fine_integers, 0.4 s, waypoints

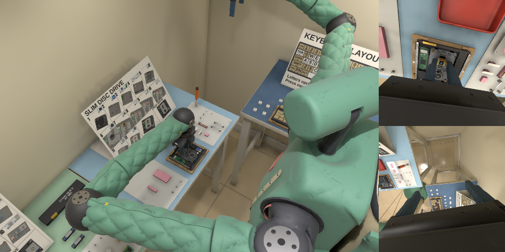R 543 -718 1225, 0 0 -100, 0 -100 0, 110. L 535 -169 833, -1 0 -100, -12 -99 0, 24. Camera 174 535 1978, 27 -57 -78, -90 -44 0
54328,-71800,122547,-31406,12,22,11000,53518,-16939,83267,-31348,1894,102,2435

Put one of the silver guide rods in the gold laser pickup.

54413,-71741,122558,-31407,0,20,11000,52515,-19858,84453,-31352,1903,-36,2009
